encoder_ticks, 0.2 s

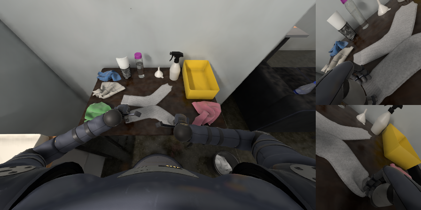R joints 31 36 -80 130 -1 -102 93, 359 -109 699, 1 0 -100, 97 -25 1, 0, tips 13 50 120, 20 54 125, 3 57 125, -12 51 122, -28 53 110. L joints 16 46 -51 127 7 -83 69, 418 189 703, 0 0 -100, -99 -14 0, 37, tips 15 -21 124, 21 -73 125, 4 -73 125, -13 -74 122, -28 -76 109. Torso joints 603. Base. Head 0 57. Camera 119 0 1301, 54 0 -84, 0 -100 0
2406,2463,1136,3530,2041,888,3111,0,13,50,120,20,54,125,3,57,125,-12,51,122,-28,53,110,2232,2574,1470,3497,2124,1106,2828,37,15,-21,124,21,-73,125,4,-73,125,-13,-74,122,-28,-76,109,603,0,0,2048,2049,2701

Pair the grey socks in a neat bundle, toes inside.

2406,2463,1136,3527,2042,890,3111,0,20,76,104,20,35,115,4,46,120,-12,51,122,-27,53,110,2225,2571,1465,3491,2113,1115,2831,37,15,-21,124,21,-73,125,4,-73,125,-12,-73,122,-28,-76,109,603,0,0,2048,2049,2701
